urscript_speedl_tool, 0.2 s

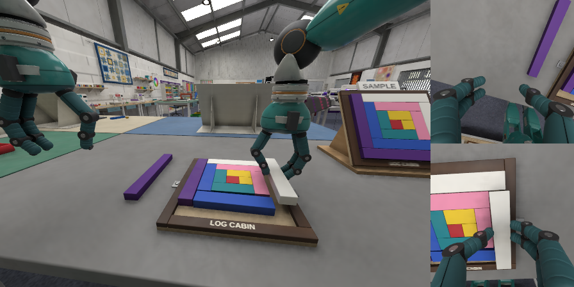R 137 161 284, 0 100 1, 99 0 -12, 25, tips 0 -22 145, 12 20 146, -12 20 146. L -280 86 248, 0 100 0, 99 0 15, 57, tips 0 38 145, 12 -36 147, -12 -37 147. Base. Camera 217, 0 33 94, 100 0 0

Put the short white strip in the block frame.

speedl(in_tool([-0.003, 0.003, 0.006, 0.00, 0.00, 0.00]), a=5) # right
rq_move(235) # right
set_thumb([0.000, 0.000, 0.000]) # right
set_index([0.000, 0.000, 0.000]) # right
set_middle([0.000, 0.000, 0.000]) # right
speedl(in_tool([0.000, 0.000, 0.000, 0.00, 0.00, 0.00]), a=5) # left
rq_move(138) # left
set_thumb([0.000, 0.000, 0.000]) # left
set_index([0.000, 0.000, 0.000]) # left
set_middle([0.000, 0.000, 0.000]) # left
set_base([0.000, 0.000, 0.00])
